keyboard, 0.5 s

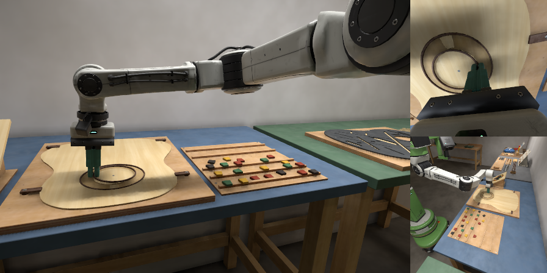R -271 269 606, -6 100 -2, -93 -6 -36, 4. Base. Camera 295, 1 27 96, 100 -4 0

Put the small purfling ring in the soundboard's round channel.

> a6 f3 s1 l1 x3
